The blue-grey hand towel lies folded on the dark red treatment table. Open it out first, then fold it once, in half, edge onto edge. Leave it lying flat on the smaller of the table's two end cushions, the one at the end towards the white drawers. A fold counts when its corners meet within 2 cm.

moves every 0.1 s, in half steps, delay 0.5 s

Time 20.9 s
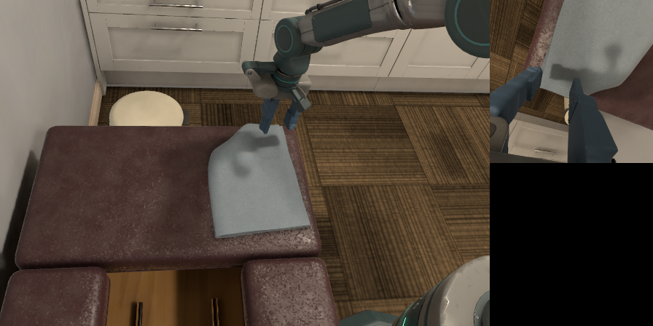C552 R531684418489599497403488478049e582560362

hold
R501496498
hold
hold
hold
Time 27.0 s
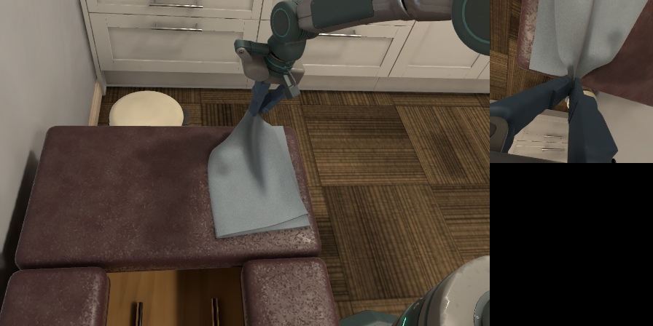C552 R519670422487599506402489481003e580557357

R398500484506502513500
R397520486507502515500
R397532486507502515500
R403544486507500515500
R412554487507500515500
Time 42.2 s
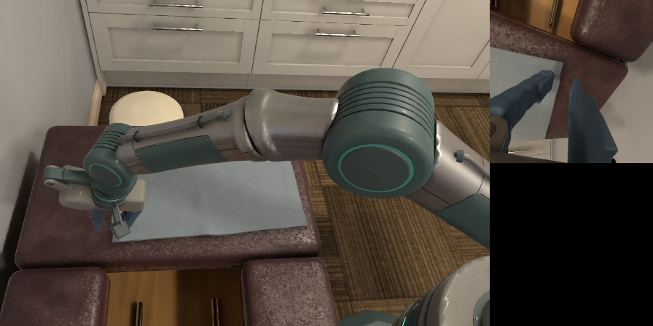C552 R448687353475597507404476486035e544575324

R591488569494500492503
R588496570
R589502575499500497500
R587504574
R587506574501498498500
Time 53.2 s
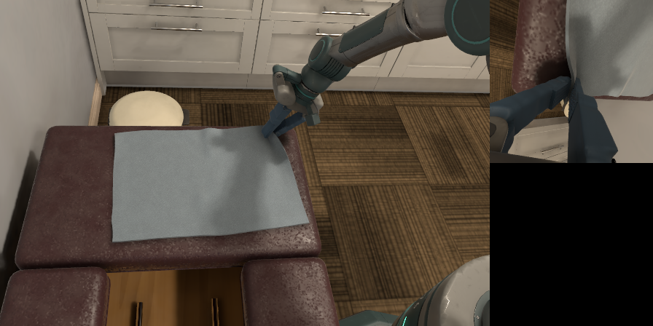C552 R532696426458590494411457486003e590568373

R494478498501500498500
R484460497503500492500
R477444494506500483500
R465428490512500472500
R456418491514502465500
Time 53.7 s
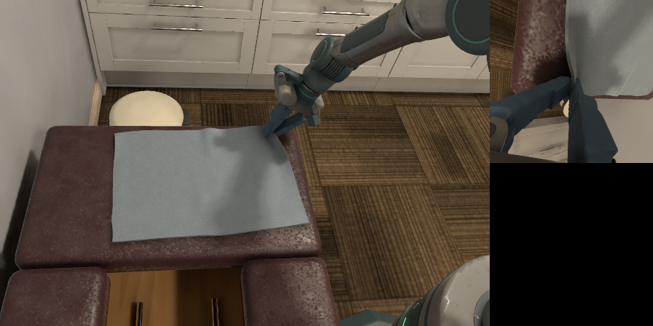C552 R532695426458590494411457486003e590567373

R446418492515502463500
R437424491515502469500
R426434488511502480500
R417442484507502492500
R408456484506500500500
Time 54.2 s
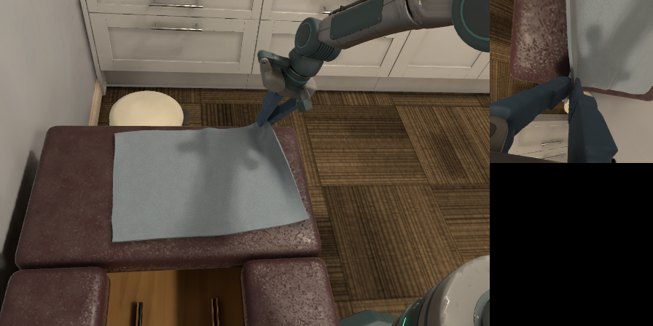C552 R524679424478598501404478484003e584559363

R402468484506500506500
R400484483505500510500
R400498483506500513500
R400514483508500513500
R400524483507500515500
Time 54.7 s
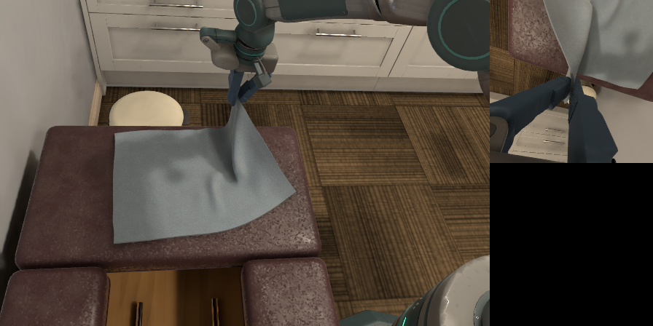C552 R505665422490599509402492484003e572561354

R405536482507500515500
R410546484507500515500
R416556486507498515500
R424564489507498517500
R436568489507500517500
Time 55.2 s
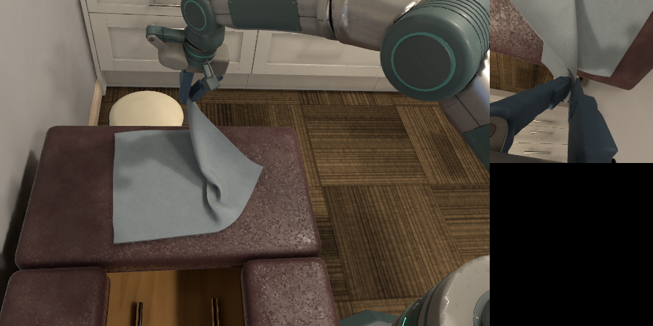C552 R477666417481597515403483483003e561572352

R446566490506500515500
R460556493505500510500
R473544497504500508500
R484526497504500508500
R492514497
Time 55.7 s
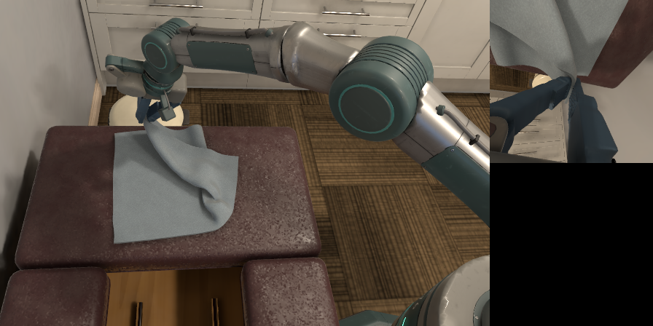C552 R456682414469593520405473482002e550590350

R498504499
hold
hold
hold
R503498499
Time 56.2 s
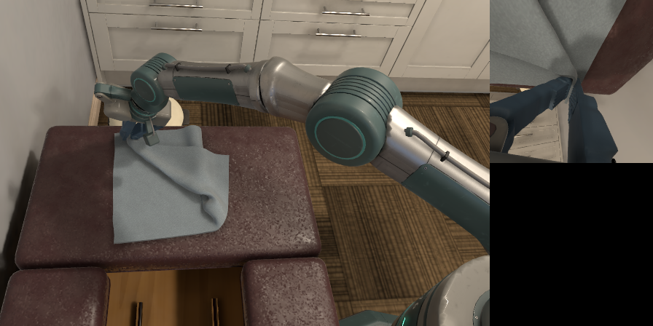C552 R448693413464590524407468481002e547599350

hold
R504498499
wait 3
R503496499499500502514
hold
hold
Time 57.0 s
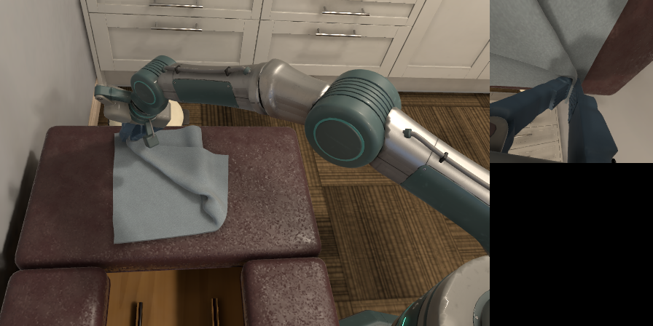C552 R448693413464590523407468481002e547600350

hold
hold
hold
R499496497
R492496497501500503500
R483494494504498508500
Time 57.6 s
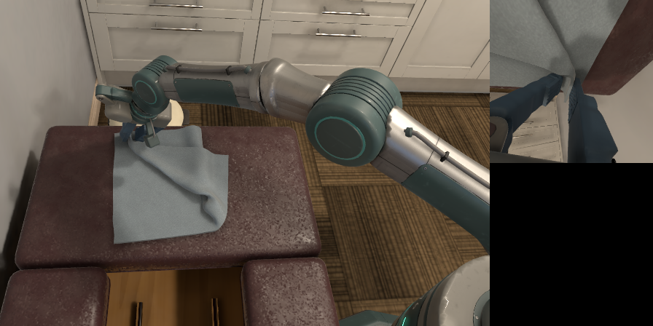C552 R448693413463590523407467481017e547600350

R473492493505498510500
R468480493504500512506
R470468494504500512500
R489456494506494506515
R515452493506486496500
R547450491505476485506
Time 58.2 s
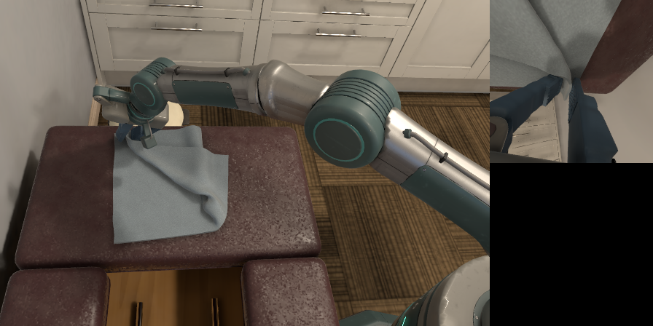C552 R444692412459588525409464480017e546600349

R579460487505466474500
R598468485503456467505
R607474484504452463500
R605480483501448465500
R595488482498446468500
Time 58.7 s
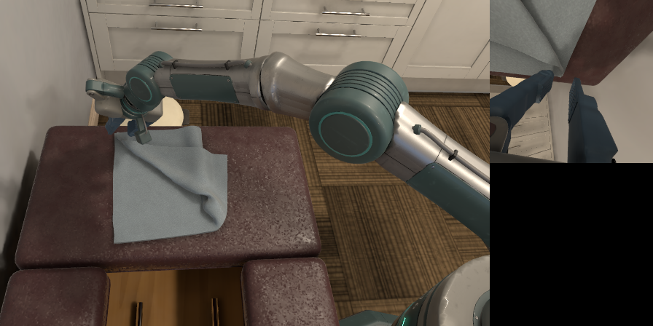C552 R445682410457587525412465469038e548591348

R580500483494442473500
R567508483490440480500
R561514483487438483503
R556514483487438483500
R555514483486440485500
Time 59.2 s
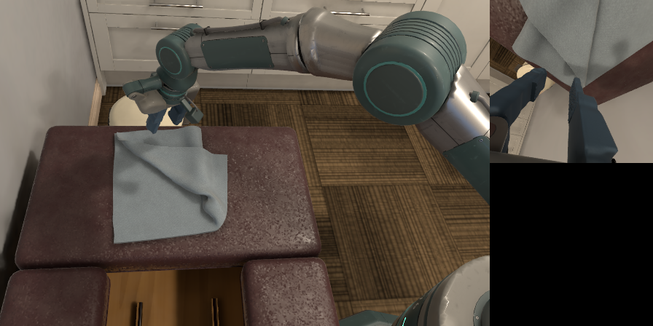C552 R472676406477597511431491428043e557574348

R555516483488442485500
R556518483489450488500
R558524484492464491500
R556528485494478494500
R552530484498490495500
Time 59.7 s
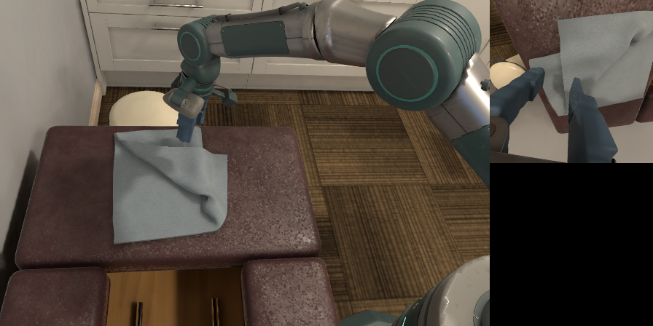C552 R486680402489599492475489404046e560574353

R541526486
R529518491
R516508495500500500500
R507502498
hold
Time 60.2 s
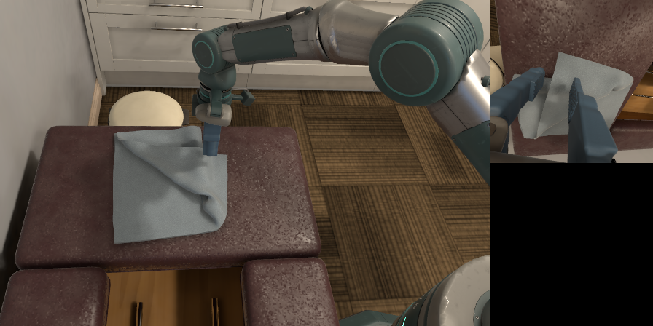C552 R500687398500599484503484401046e562573355

hold
hold
hold
hold
R501496498
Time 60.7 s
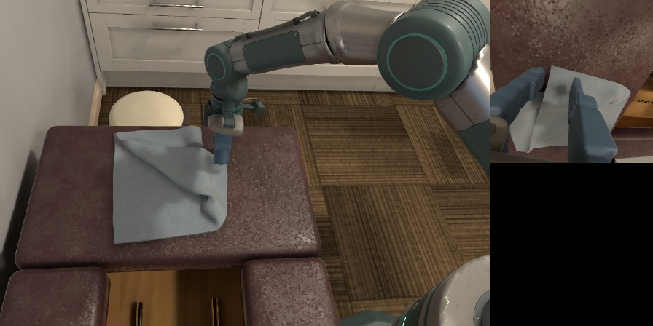C552 R504690396500599484503484401046e564572355

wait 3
R500500500
R500504500
R500506500500502500500
R500506500
R499506502500502500500
R499506502
R499506502500502500500
R500506500
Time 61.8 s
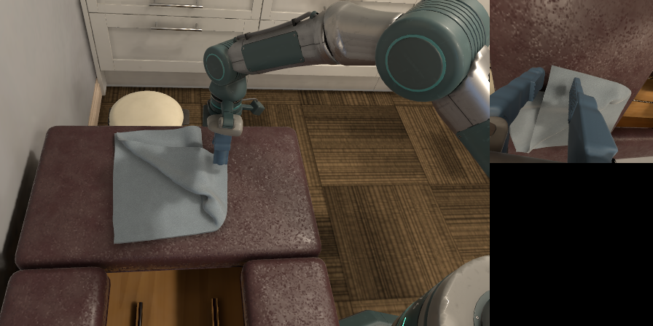C552 R504691397500599484502484401046e563573355

R500508500500502500500
R500508500
R502508501
R503508499
R503510499
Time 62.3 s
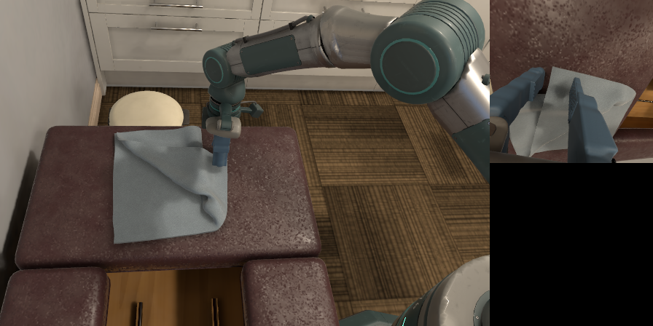C552 R504693397500599484501484401046e563575356

R501510498
R501510498
R501498498
hold
hold
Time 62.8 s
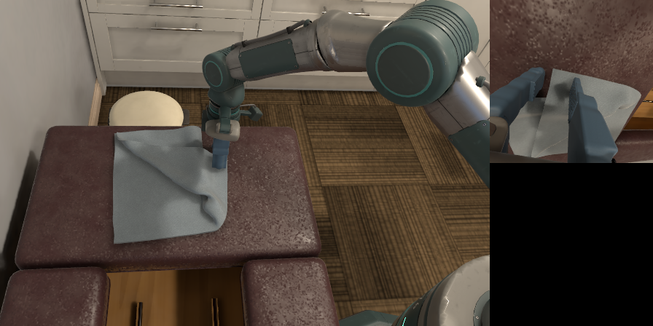C552 R504696397500599484500484401046e562577357

hold
hold
hold
R501498498502500501494
R501498498502502501488
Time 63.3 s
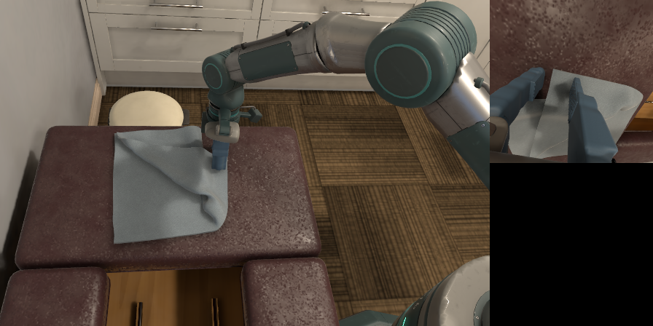C552 R504697397500599484500484401046e562577357

R501498498500502500500
R503498499496500499483
R503498499494500500500
R500498500491500501494
R501498498489500501500
R503498499487500500494
R503500499483500501500
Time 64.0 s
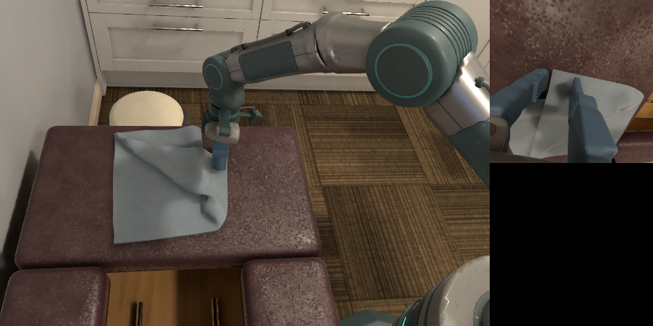C552 R504697397500599484499484401030e562577357

R502500501479500499493
R501500498477500500500
R501498498478500501491
R503498499487500500500
hold
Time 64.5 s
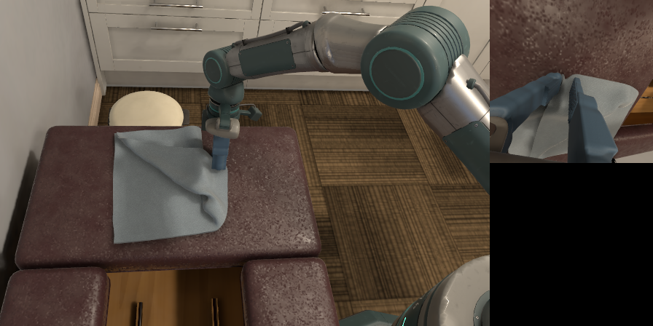C552 R504697397500596472500472404017e562582361

R501500498498500499500
R501500498
hold
hold
hold
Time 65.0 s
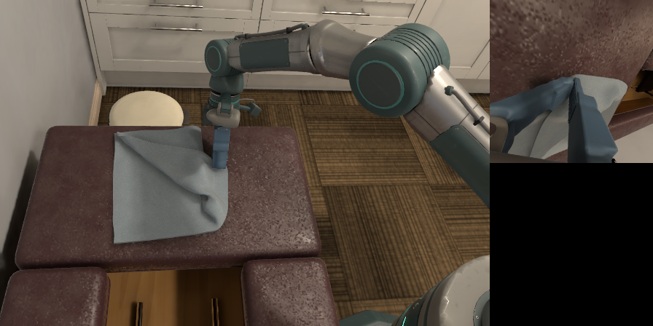C552 R504696397500591459500459409000e562590365

R501498498506500500510
R501496496511500499515
R501494496519500500500
R501490496525498502522
R501486496527498501500
R500484494525500500519
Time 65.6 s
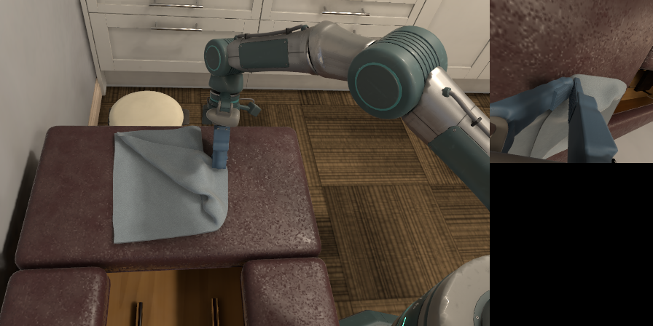C552 R504697397500591459500459409002e562590365

R499486496517500499500
R501488496511500499500
hold
hold
hold
